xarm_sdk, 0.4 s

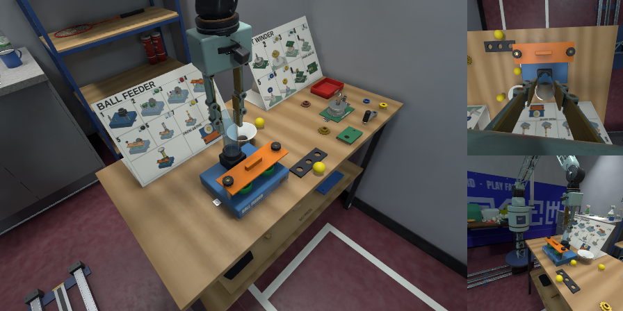R 855 161 226, 0 0 -100, -98 19 0, 47. Base. Camera 525 -275 626, 44 57 -70, 74 -67 -8
arm.set_servo_cartesian([855.4, 160.7, 226.0, 179.8, 0.0, -100.7])
arm.set_gripper_position(225)
base.move(0.0, 0.0, 0.0)

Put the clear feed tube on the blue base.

arm.set_servo_cartesian([855.6, 161.7, 209.5, 179.9, 0.1, -100.7])
arm.set_gripper_position(184)
base.move(0.0, -0.1, 0.0)
